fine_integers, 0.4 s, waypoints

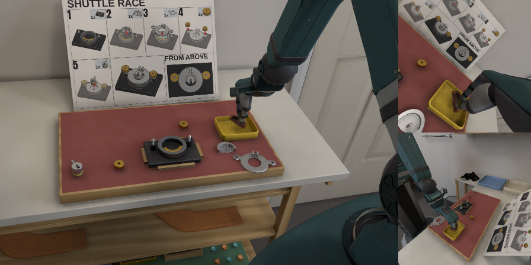R 593 -200 80, -1 -2 -100, 94 -35 0, 0, tips 16 39 125, 16 54 126, 6 44 67. Base. Camera -46 398 689, 63 -47 -62, -53 -84 9
59295,-19971,7957,25722,17861,-271,0,1610,3924,12486,1631,5434,12583,614,4351,6686,0,0,0

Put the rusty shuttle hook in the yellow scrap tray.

59310,-19974,6690,25709,17889,-234,0,1696,4405,12345,1709,4917,12415,613,4350,6697,13,-1,0
